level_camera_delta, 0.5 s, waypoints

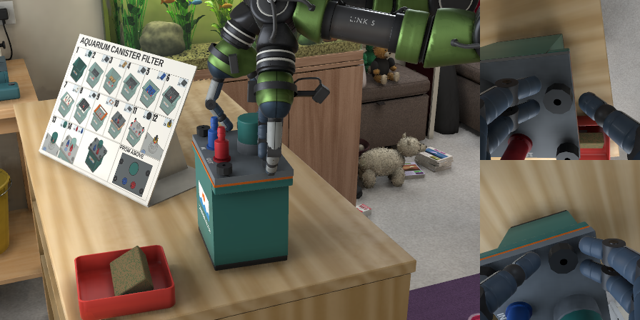R -4 464 1232, 12 99 -5, 99 -12 6, 34, tips 0 -26 146, 12 25 146, -12 25 146. L 42 464 1060, -5 99 11, 1 11 -99, 33, tips 0 25 145, 12 -25 147, -12 -25 146. Base. Camera 672, -1 40 92, 100 2 0

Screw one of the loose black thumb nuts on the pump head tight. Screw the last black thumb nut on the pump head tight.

R500500500500504500484t500508500i500492500m500490500 L498500501500505499477t500492500i500509500m500507500 B500500500
